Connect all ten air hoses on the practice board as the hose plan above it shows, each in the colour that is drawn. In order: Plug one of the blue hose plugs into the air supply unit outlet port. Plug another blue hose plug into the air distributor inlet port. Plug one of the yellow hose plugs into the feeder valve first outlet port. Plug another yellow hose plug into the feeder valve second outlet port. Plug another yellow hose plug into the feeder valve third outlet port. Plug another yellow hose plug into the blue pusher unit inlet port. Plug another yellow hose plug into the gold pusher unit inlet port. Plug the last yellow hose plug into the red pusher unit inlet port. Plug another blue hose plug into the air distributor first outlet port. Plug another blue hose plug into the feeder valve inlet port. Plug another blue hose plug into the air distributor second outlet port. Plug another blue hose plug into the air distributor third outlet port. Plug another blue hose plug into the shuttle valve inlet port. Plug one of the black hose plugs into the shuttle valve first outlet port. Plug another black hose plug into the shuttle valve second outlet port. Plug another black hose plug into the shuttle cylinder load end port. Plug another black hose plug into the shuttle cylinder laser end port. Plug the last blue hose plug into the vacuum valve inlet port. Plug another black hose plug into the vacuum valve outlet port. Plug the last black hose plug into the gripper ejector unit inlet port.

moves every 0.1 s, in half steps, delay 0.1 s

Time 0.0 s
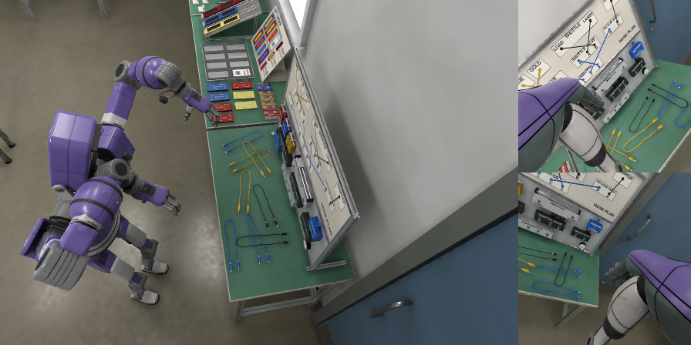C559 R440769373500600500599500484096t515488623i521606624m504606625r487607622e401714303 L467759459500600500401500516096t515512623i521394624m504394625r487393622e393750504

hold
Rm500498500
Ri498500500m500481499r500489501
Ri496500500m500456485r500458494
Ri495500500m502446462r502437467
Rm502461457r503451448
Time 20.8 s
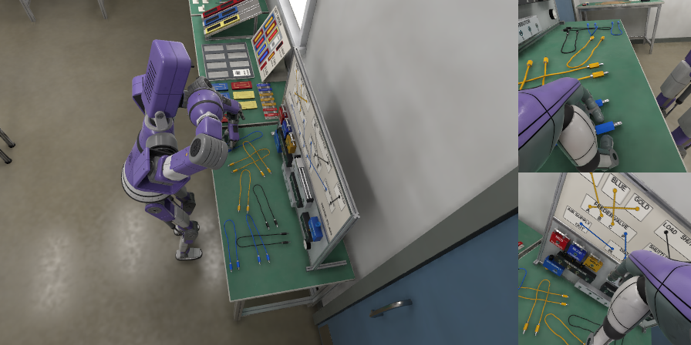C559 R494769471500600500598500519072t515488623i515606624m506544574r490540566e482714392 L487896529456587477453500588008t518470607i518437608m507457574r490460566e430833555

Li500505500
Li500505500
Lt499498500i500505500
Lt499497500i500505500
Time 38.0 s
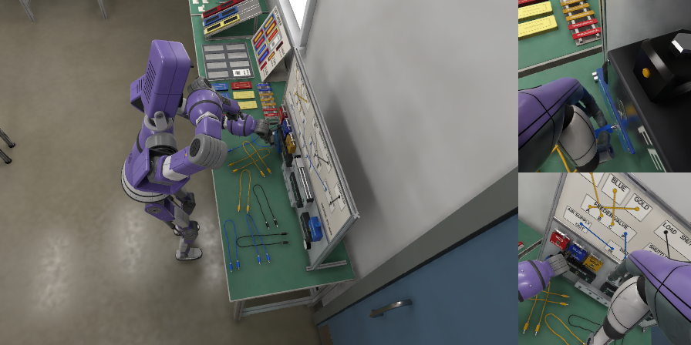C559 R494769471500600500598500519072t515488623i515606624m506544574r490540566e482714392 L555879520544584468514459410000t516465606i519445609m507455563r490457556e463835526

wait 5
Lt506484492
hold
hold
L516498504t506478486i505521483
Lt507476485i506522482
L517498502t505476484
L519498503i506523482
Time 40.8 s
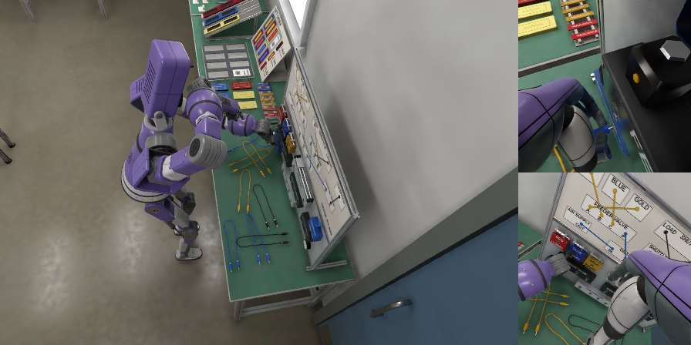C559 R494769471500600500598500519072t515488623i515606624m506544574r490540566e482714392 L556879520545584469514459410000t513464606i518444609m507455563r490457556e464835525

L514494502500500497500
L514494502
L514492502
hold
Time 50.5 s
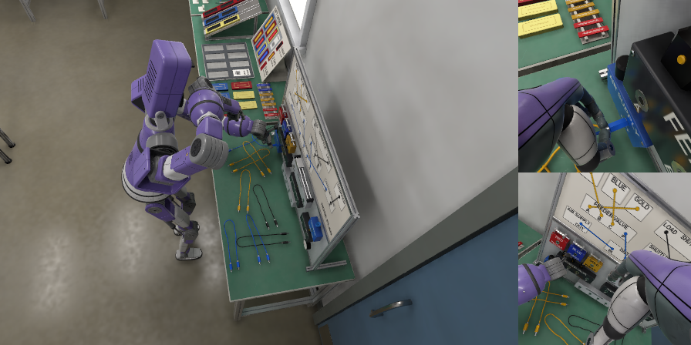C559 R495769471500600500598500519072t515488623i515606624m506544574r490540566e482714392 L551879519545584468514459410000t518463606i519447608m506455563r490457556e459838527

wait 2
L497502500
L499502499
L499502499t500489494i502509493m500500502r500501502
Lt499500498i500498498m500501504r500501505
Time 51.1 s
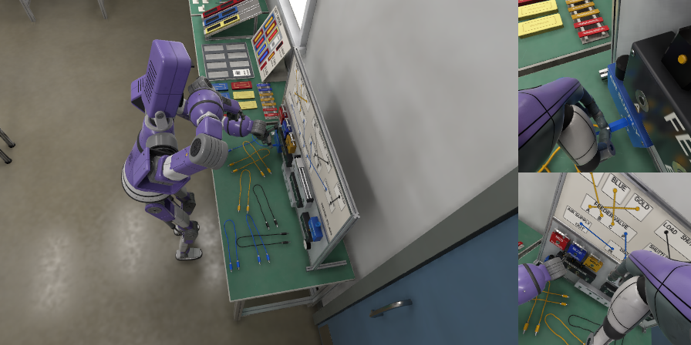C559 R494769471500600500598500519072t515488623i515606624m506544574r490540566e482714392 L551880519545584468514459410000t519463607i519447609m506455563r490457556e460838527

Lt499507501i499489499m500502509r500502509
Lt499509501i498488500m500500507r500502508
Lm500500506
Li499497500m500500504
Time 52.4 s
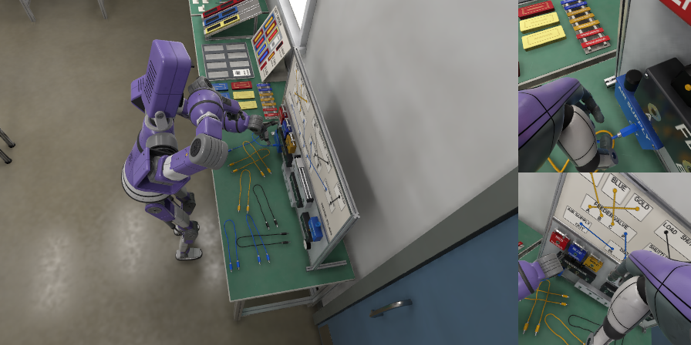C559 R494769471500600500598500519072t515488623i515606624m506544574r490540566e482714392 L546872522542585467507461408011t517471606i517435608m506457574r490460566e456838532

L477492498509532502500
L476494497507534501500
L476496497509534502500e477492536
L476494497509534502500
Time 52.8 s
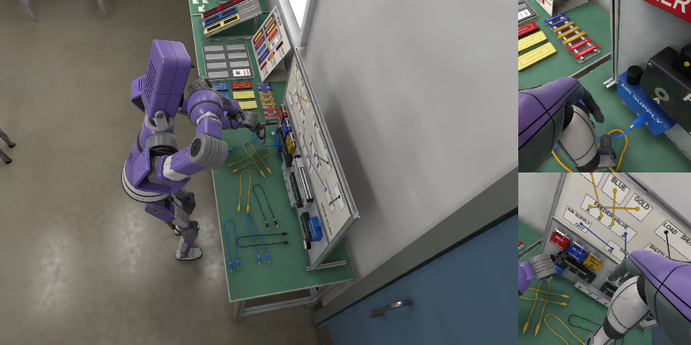C559 R494769471500600500598500519072t515488623i515606624m506544574r490540566e482714392 L539870521531588463483467407011t517471606i517435608m506457574r490460566e450837540

L476492497507532504500
L474494495507532504500
L476494497507532501500
L474494498507532501500
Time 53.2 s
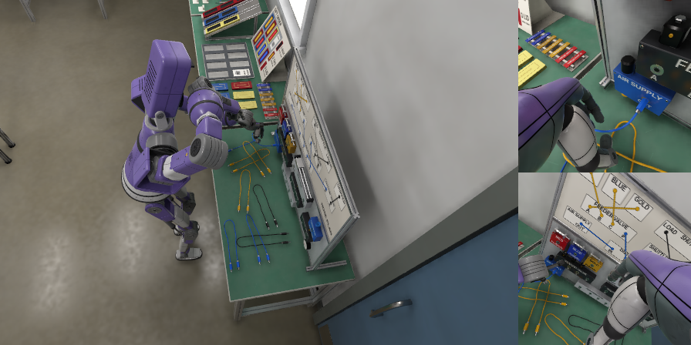C559 R494769471500600500598500519072t515488623i515606624m506544574r490540566e482714392 L534869521521590463463472411011t517471606i517435608m506457574r490460566e447836545

L473494497509534502500
L474494495509534502500t500501500
L476494497509532502500
L479492497509532502500
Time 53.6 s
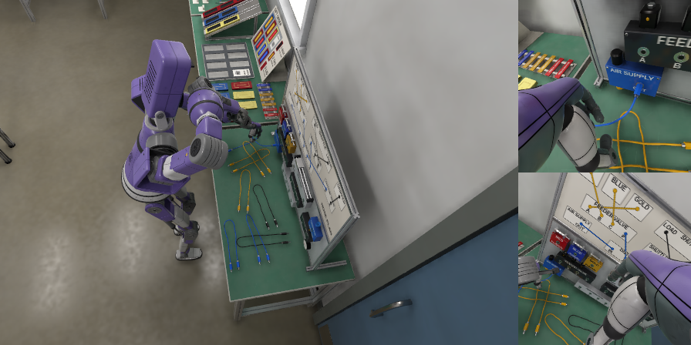C559 R494769471500600500598500519072t515488623i515606624m506544574r490540566e482714392 L528868520511593465442477422011t517471606i517435608m506457574r490460566e442833551

L477494495507532504500
L477494495506532503500
L476494497507532501500
L476492497509534502500e488476527
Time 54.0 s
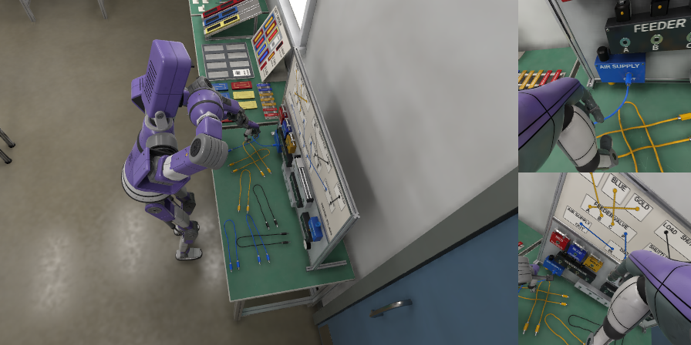C559 R494769471500600500598500519072t515488623i515606624m506544574r490540566e482714392 L522866519500595470423480439011t517472606i517435608m506457574r490460566e438829557

L476494497509534502500
L476496497507532501500
L477502498504532498500
L482506499503534497500
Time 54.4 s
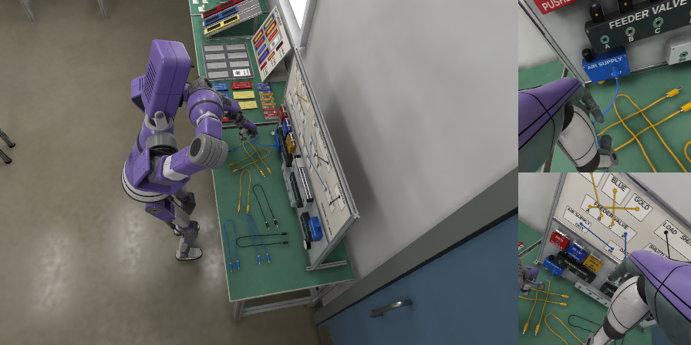C559 R494769471500600500598500519072t515488623i515606624m506544574r490540566e482714392 L516865518492597477411483459011t517472606i517435608m506457574r490460566e435825562

L483510501501534496500
L482514502500534497500
L482514502498532496500
L485514502500534494500
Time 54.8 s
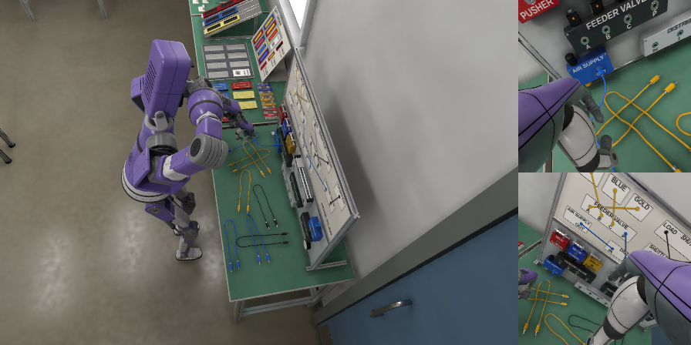C559 R494769471500600500598500519072t515488623i515606624m506544574r490540566e482714392 L513867519490597480403486480011t517472606i517435608m506457574r490460566e431822566

L483516501500534494500
L483514501501532496500i500499500
L485514502501532496500
L486514501500532494500
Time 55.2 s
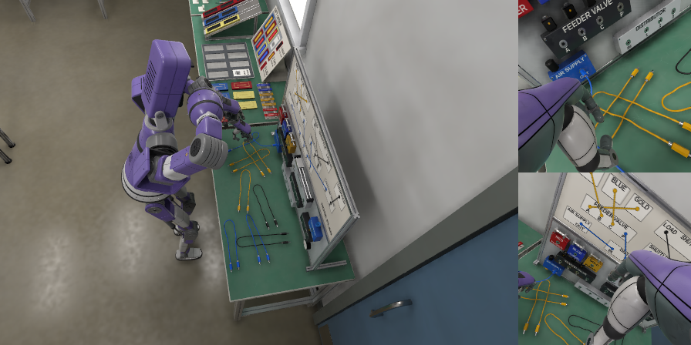C559 R494769471500600500598500519072t515488623i515606624m506544574r490540566e482714392 L509870519489598484401490505011t517472606i517434608m506457574r490460566e426818569

L483514501500534494500
L483514501501534496500
L482514499501534496500
L482512499500532497500
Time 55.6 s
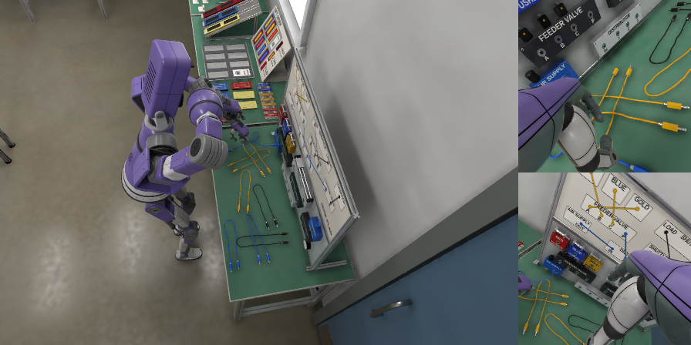C559 R494769471500600500598500519072t515488623i515606624m506544574r490540566e482714392 L505874519489599487405493530012t517472606i517434608m506457574r490460566e424814572

L483512501500532497500
L483514501500534494500
L483514501500534494500
L483514501501534496500
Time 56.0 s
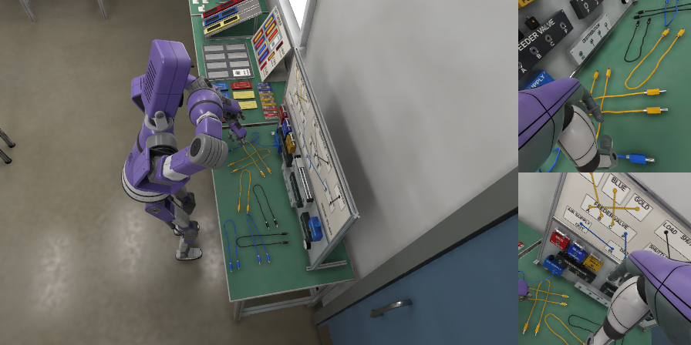C559 R494769471500600500598500519072t515488623i515606624m506544574r490540566e482714392 L501877520490599491417497555012t517472606i517434608m506457574r490460566e424811574

L483512501501534496500
L483512501501534496500
L484512499501534496500
L484512499500532497500
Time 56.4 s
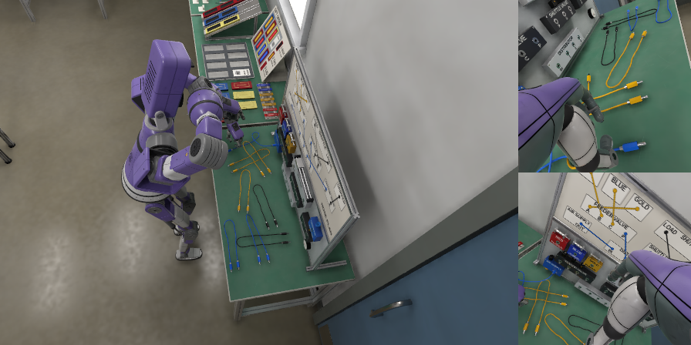C559 R494769471500600500598500519072t515488623i515606624m506544574r490540566e482714392 L497880520491599494434499575012t517472606i517434608m506457574r490460566e424811574

L487510499500524497500
L492508500500516497500
L494504500
hold
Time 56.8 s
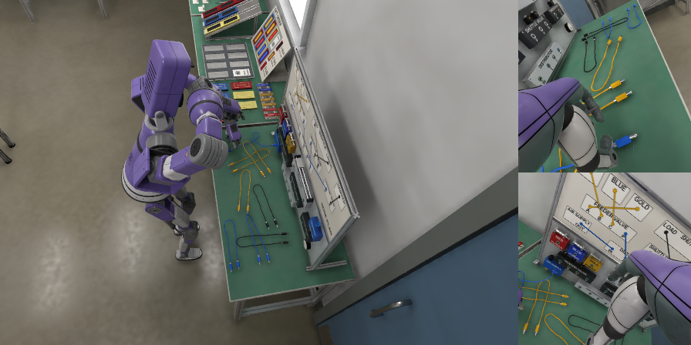C559 R494769471500600500598500519072t515488623i515606624m506544574r490540566e482714392 L495882520493600495447500585012t517472606i517434608m506457574r490460566e425811573

hold
hold
L500508500
L501516499500502500500
L500526497
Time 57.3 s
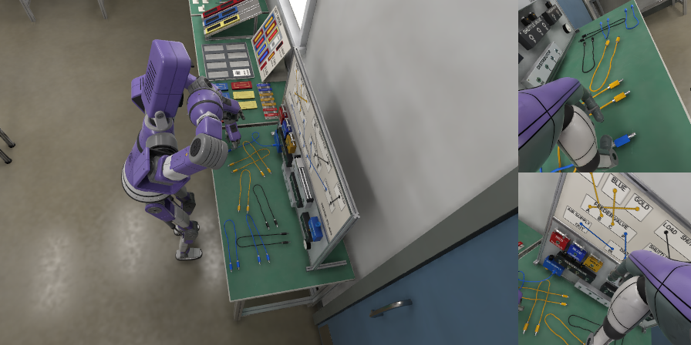C559 R494769471500600500598500519072t515488623i515606624m506544574r490540566e482714392 L495883520492600495447500585012t517472606i517434608m506457574r490460566e425812573

L497532497500502500500
L499536499500504500500
L500534500500504500500
L499526499
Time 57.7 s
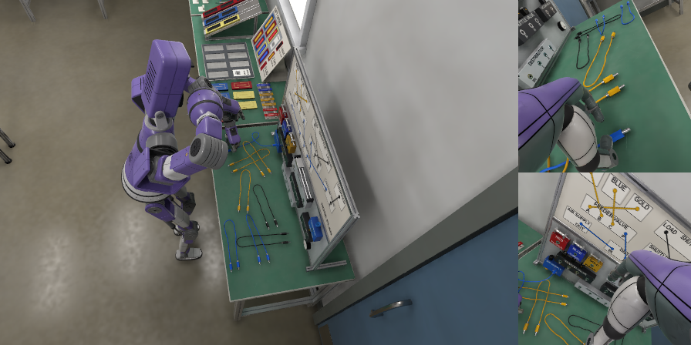C559 R494769471500600500598500519072t515488623i515606624m506544574r490540566e482714392 L495889519492600495449500586012t517472606i517434608m506457574r490460566e426815571

L497518500
hold
L500502500
hold
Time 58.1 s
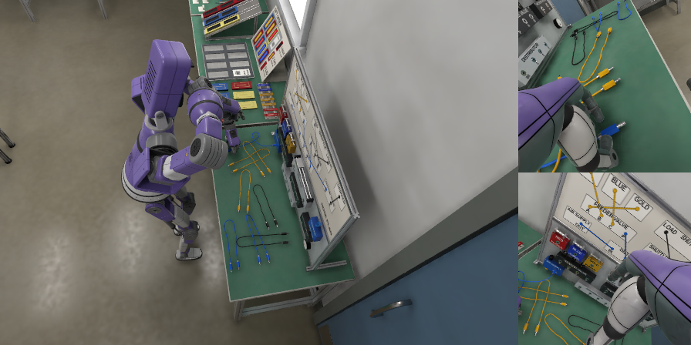C559 R494769471500600500598500519072t515488623i515606624m506544574r490540566e482714392 L494893519492600495449500586012t517472606i517434608m506457574r490460566e426817570

hold
L500504500501502499500
L500508500
L500512500
L500510500
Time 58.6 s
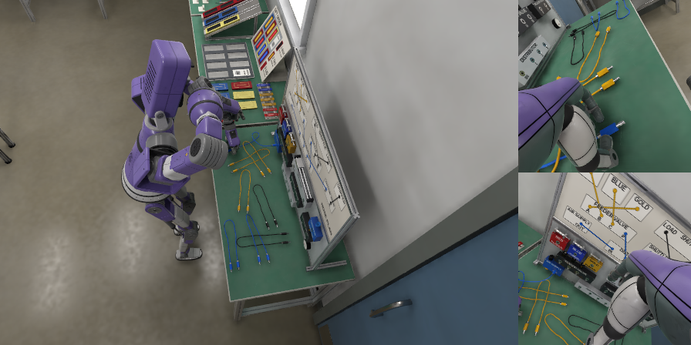C559 R494769471500600500598500519072t515488623i515606624m506544574r490540566e482714392 L494894519493600496450500587012t517472606i517434608m506457574r490460566e426818569

L500506500
hold
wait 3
L499502501
hold
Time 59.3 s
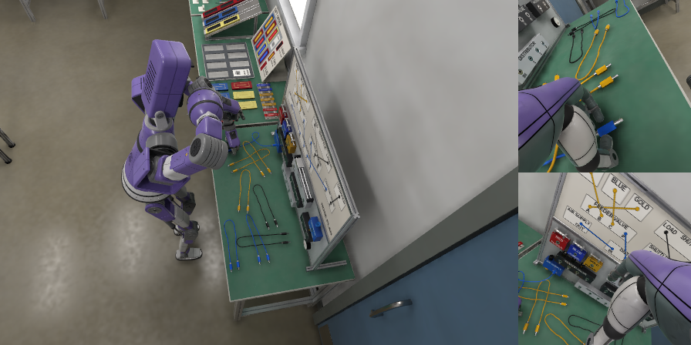C559 R494769471500600500598500519072t515488623i515606624m506544574r490540566e482714392 L494895519493600496450500587012t517472606i517434608m506457574r490460566e426818569

L501504501
hold
L500502500
hold
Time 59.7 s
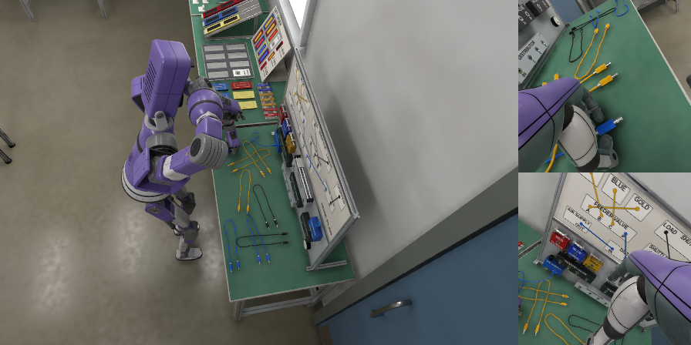C559 R494769471500600500598500519072t515488623i515606624m506544574r490540566e482714392 L495896519493600496450500587012t517472606i517434608m506457574r490460566e426819569

hold
Lt500498500i500503500
Lt500495500i500505500
hold
Li501505500
Li501505500
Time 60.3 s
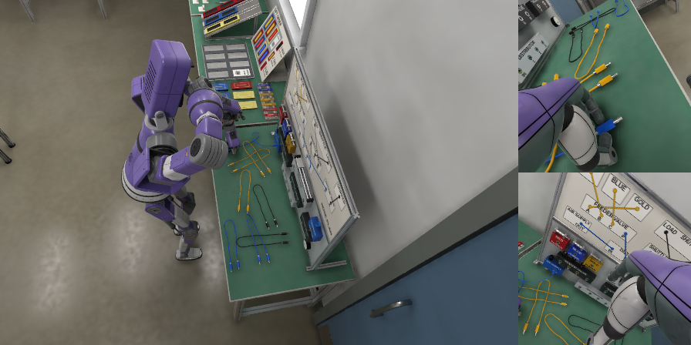C559 R494769471500600500598500519072t515488623i515606624m506544574r490540566e482714392 L494896519493600496450500587006t518468606i518438608m506457574r490460566e426819569

Lt500499500i501505500
Lt500498500i500502500
L500502500t500500499i500501499
Lt500498498i500503498m500500497r500499498
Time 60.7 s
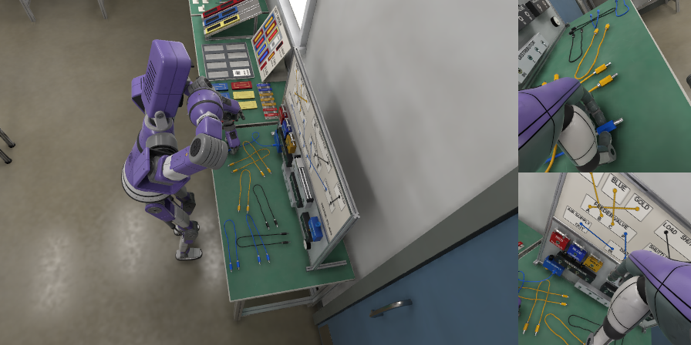C559 R494769471500600500598500519072t515488623i515606624m506544574r490540566e482714392 L494896519493600496450500587002t517466606i519442608m506457574r490460566e426819569

Lr500500497
Lt501497499i501504499m500500497r500500497
L500502500m500500497r500500497
Lm500500497r500500497
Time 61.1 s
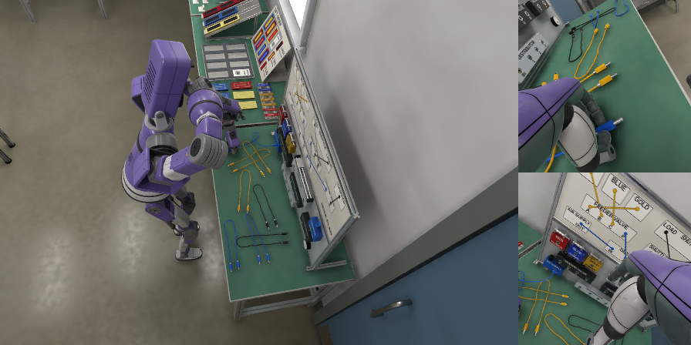C559 R494769471500600500598500519072t515488623i515606624m506544574r490540566e482714392 L495896519493600496450500587002t518466606i519442607m507457571r490460563e426819569

Lt500497499m500500497r500500497
hold
Lm500500497r500499498
hold
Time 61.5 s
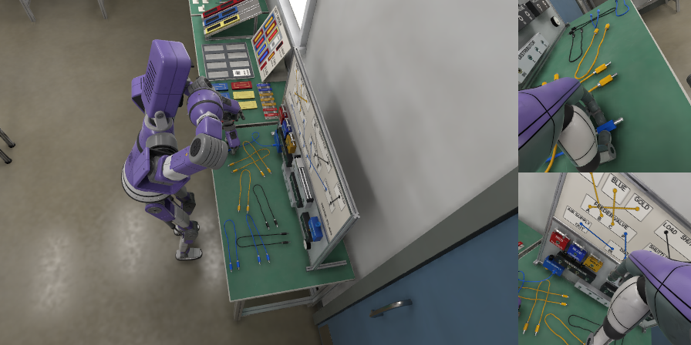C559 R494769471500600500598500519072t515488623i515606624m506544574r490540566e482714392 L495896519493600496450500587001t518466606i519443607m507457567r490459559e426819569

hold
L500494500t500495498i500506497m500499499r500499499
L500486500t500491496i501510495
L500482500t501490495m500499499r500499499
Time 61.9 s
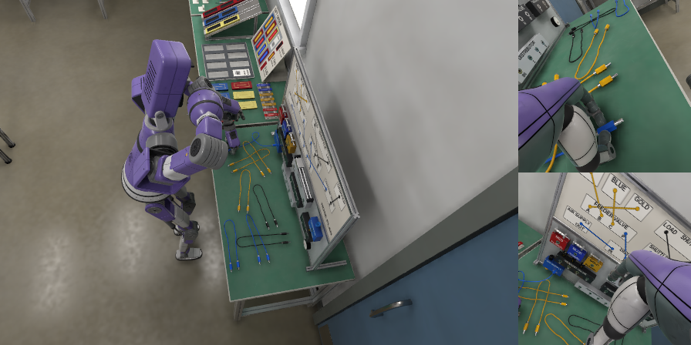C559 R494769471500600500598500519072t515488623i515606624m506544574r490540566e482714392 L494895519493600496450500587001t518466606i519444607m507456565r490458558e426818569

L499480499t501489495i502510495m500499499r500499499
L499480499m500499498r500499499
L500482500
L500490500r500500499
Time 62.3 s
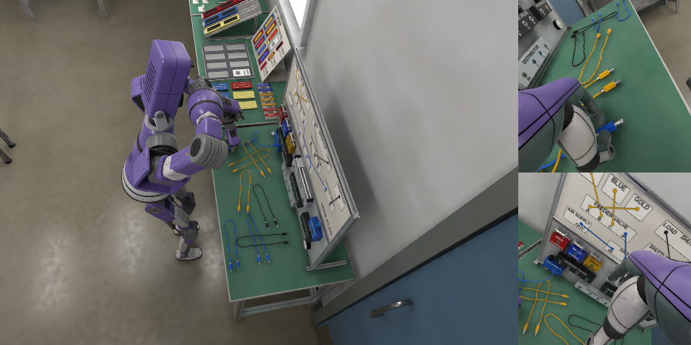C559 R494769471500600500598500519072t515488623i515606624m506544574r490540566e482714392 L494891519493600496450500587001t517465606i519444608m507455563r490457557e425816570

hold
hold
hold
hold
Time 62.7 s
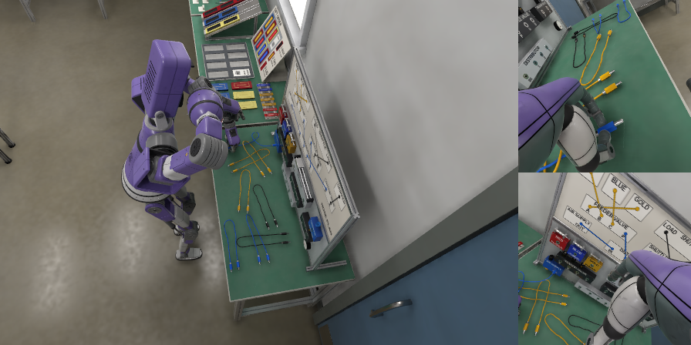C559 R494769471500600500598500519072t515488623i515606624m506544574r490540566e482714392 L494890519493600496450500587001t517465606i519444608m507455563r490457556e425816571

hold
hold
L503492497499492501500
L507482493497484503500
L509470487497476503500
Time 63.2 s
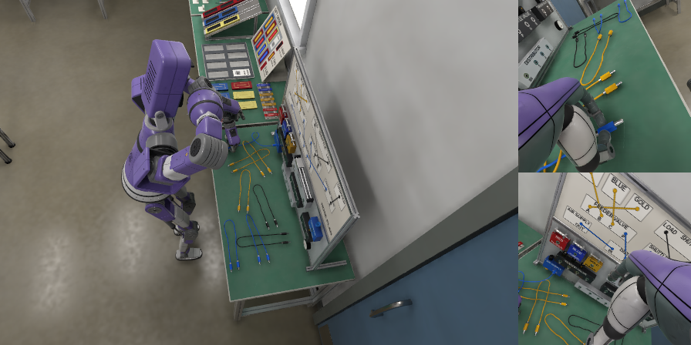C559 R494769471500600500598500519072t515488623i515606624m506544574r490540566e482714392 L495890519492600496448500586001t517465606i519444608m507455563r490457556e425816571

L512462484497470503500
L513458482497466503500
L515462484496466504500
L518470484496466504500
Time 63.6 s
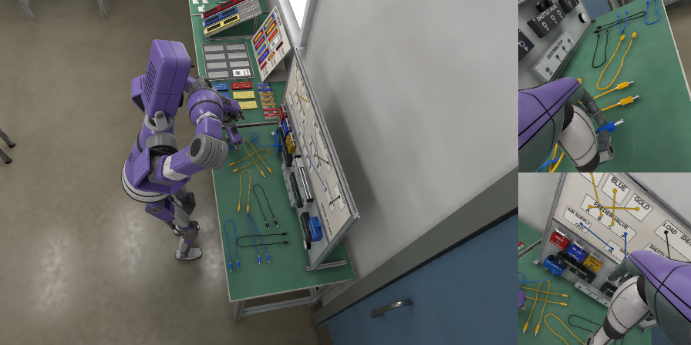C559 R494769471500600500598500519072t515488623i515606624m506544574r490540566e482714392 L497882516491599492431500573001t517465606i519444608m507455563r490457556e424813572

L519482482499466504500
L518490481499466504500
L519494482499466504500
L520496481500466506500
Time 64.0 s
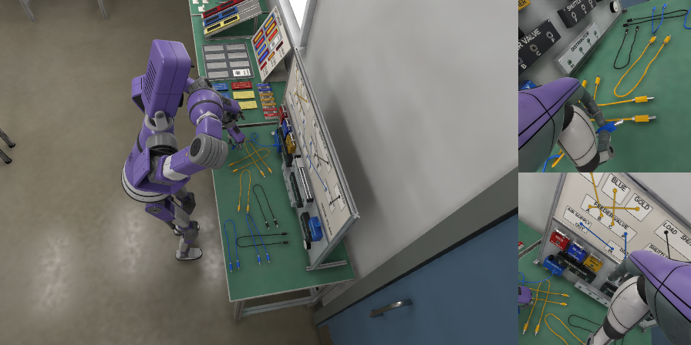C559 R494769471500600500598500519072t515488623i515606624m506544574r490540566e482714392 L501877511491599487413498550001t517465606i519444608m507455563r490457556e424817570

L520498481500466506500
L523496481499466504500
L522496482499466504500
L521496484500466506500
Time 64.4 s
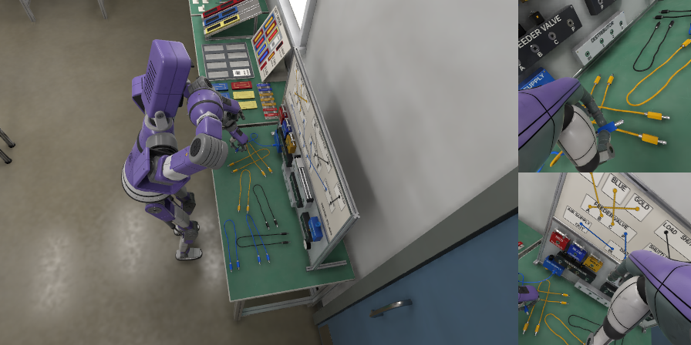C559 R494769471500600500598500519072t515488623i515606624m506544574r490540566e482714392 L506877508490598484404495529000t517465606i519444608m507455563r490457556e426822566

L520496481500466506500
L522494479500466506500
L523494481500466506500
L523494481500466506500
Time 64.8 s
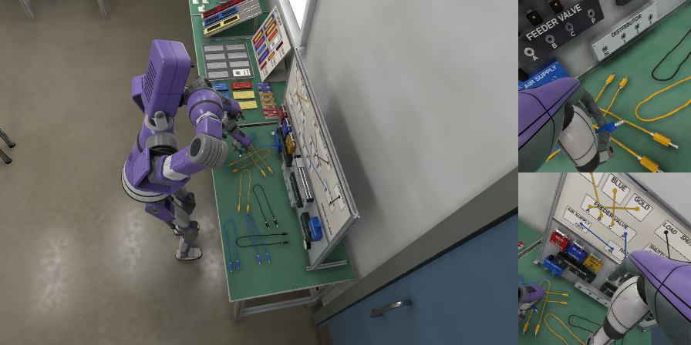C559 R494769471500600500598500519072t515488623i515606624m506544574r490540566e482714392 L510876504490598481400491503000t517465606i519444608m507455563r490457556e430830559

L522494479500466506500
L522496479500466506500
L522496479502466504500
L520496481502468504500e531518460
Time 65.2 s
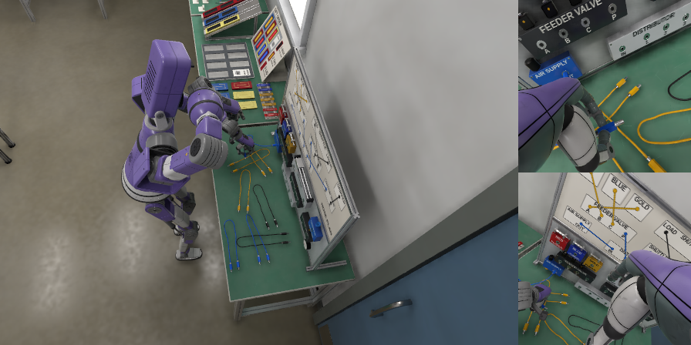C559 R494769471500600500598500519072t515488623i515606624m506544574r490540566e482714392 L515874499491597478404486477000t517465606i519444608m507455563r490457556e436836549

L520496481499468504500
L522498482499466504500
L523500483499466504500
L525504485496466504500
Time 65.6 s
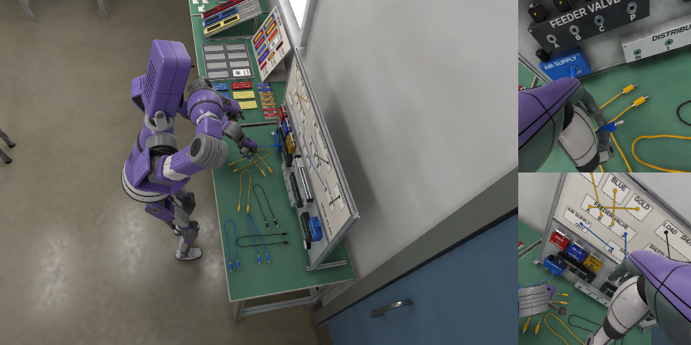C559 R494769471500600500598500519072t515488623i515606624m506544574r490540566e482714392 L521874494494597475415482451000t517465606i519444608m507455563r490457556e444841537

L528506485494468503500
L529508486497466503500
L531508487497466503500
L530508485496466502500e529500459
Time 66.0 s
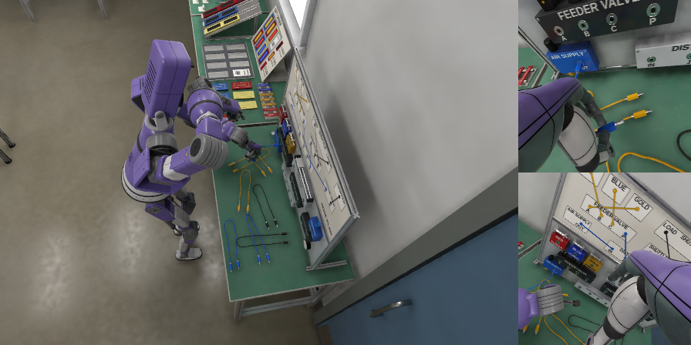C559 R494769471500600500598500519072t515488623i515606624m506544574r490540566e482714392 L526875492497596472428479434000t517465606i519444608m507455563r490457556e448843530

L529510483496468502500e534492469
L530512485496466502500e536488473
L532512486496466502500
L532512486494466503500
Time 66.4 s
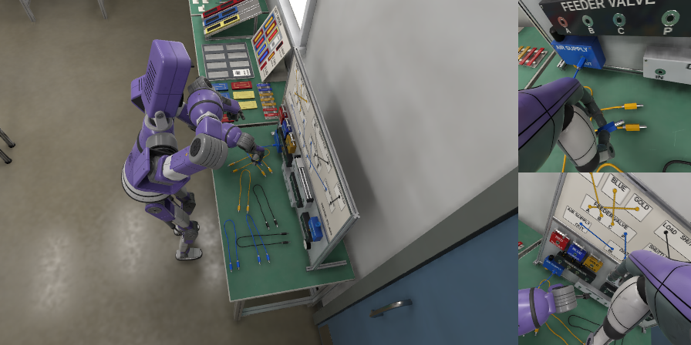C559 R494769471500600500598500519072t515488623i515606624m506544574r490540566e482714392 L534877488504595468450475417000t517465606i519444608m507455563r490457556e457841520

L529510486494466503500
L532508489496466502500
L531510487496466502500
L532510486496466502500e532480462
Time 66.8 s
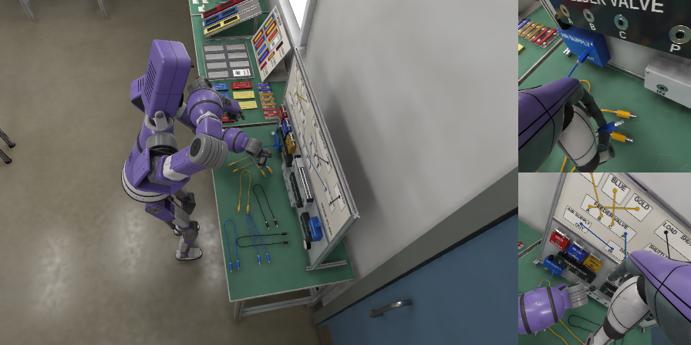C559 R494769471500600500598500519072t515488623i515606624m506544574r490540566e482714392 L540879485510594466470470409000t517465606i519444608m507455563r490457556e462840513

L530510485496466502500e538474470
L530508485496466502500e540468474
L529510486494466503500e540464474
L529508486494468503500e540460474
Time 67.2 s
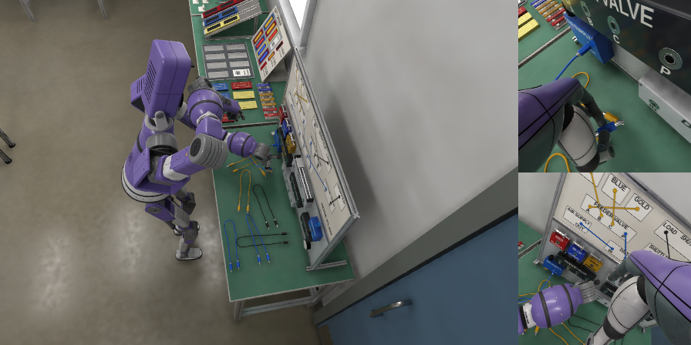C559 R494769471500600500598500519072t515488623i515606624m506544574r490540566e482714392 L548882482518593467499466406000t517465606i519444608m507455563r490457556e472832504

L526508486496468502500
L521504489497476500500e530468479
L514502494499484501500
L507500498
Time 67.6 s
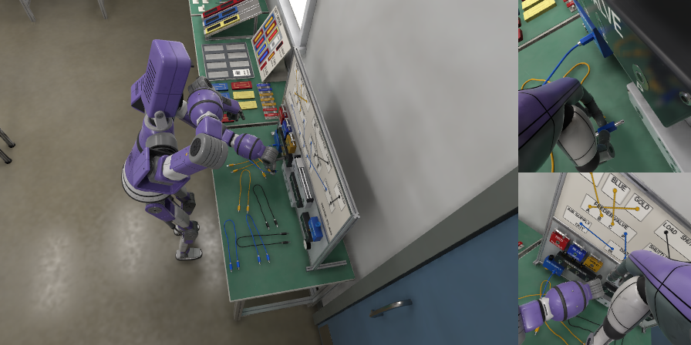C559 R494769471500600500598500519072t515488623i515606624m506544574r490540566e482714392 L554883479523592468518464409000t517465606i519444608m507455563r490457556e478825499

L501500499
hold
Lt503490495i502510494
hold
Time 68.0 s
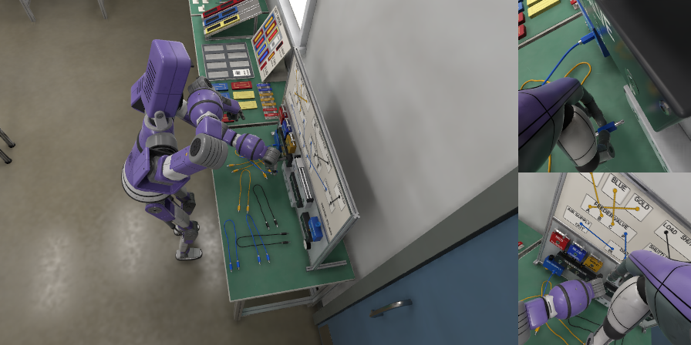C559 R494769471500600500598500519072t515488623i515606624m506544574r490540566e482714392 L554883479523592469520464409000t517465606i519444608m507455563r490457556e479824499

hold
hold
hold
hold
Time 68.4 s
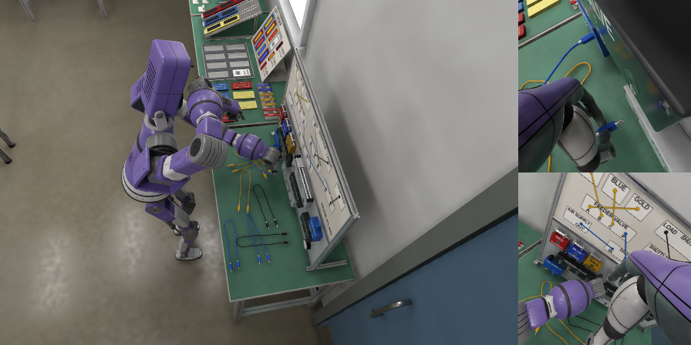C559 R494769471500600500598500519072t515488623i515606624m506544574r490540566e482714392 L554883479523592469520464409001t518465606i519444608m507455563r490457556e478824499

hold
hold
hold
hold
hold
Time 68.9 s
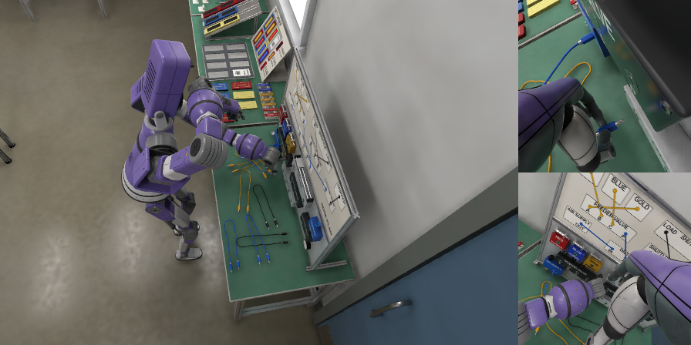C559 R494769471500600500598500519072t515488623i515606624m506544574r490540566e482714392 L554883479523592469520464409000t518465606i519444608m507455563r490457556e478824499

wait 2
L504498501
L507494501e510490507
L510492501
L511492502
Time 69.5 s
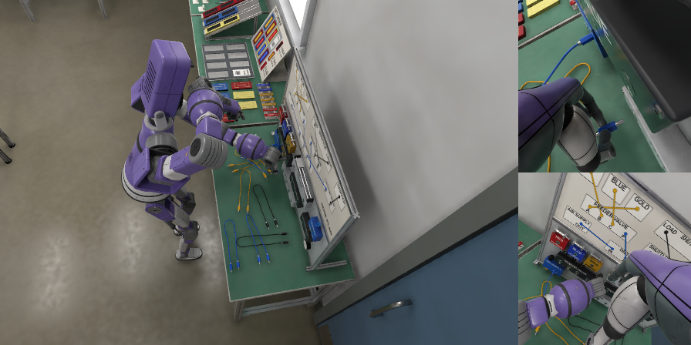C559 R494769471500600500598500519072t515488623i515606624m506544574r490540566e482714392 L555883479523592469520464409000t518465606i519444608m507455563r490457556e480823499

L510492501e513484504
L508494500
L506496503
hold
